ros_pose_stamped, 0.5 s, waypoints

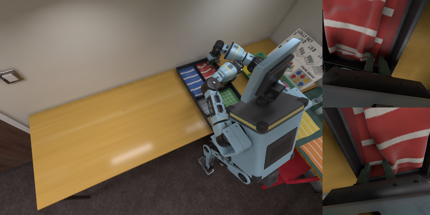R 692 -148 838, 4 1 -100, 9 100 1, 35. L 467 -135 837, 1 7 -100, -8 -99 -8, 15. Base. Camera 25 753 1943, 39 -25 -89, -48 -88 4
right_pose: {position: {x: 0.6919, y: -0.1478, z: 0.8382}, orientation: {x: 0.043, y: 0.999, z: 0.005, w: 0.018}}
right_gripper: {position: 0.0352}
left_pose: {position: {x: 0.4666, y: -0.1345, z: 0.8373}, orientation: {x: -0.998, y: 0.041, z: -0.003, w: 0.038}}
left_gripper: {position: 0.0150}
base: {forward: 0.0000, left: 0.0000, turn_left: 0.000}

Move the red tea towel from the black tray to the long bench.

right_pose: {position: {x: 0.6922, y: -0.1475, z: 0.8360}, orientation: {x: 0.043, y: 0.999, z: 0.006, w: 0.017}}
left_pose: {position: {x: 0.4669, y: -0.1327, z: 0.8343}, orientation: {x: -0.998, y: 0.041, z: -0.003, w: 0.041}}
left_gripper: {position: 0.0259}
base: {forward: 0.0001, left: 0.0000, turn_left: 0.000}
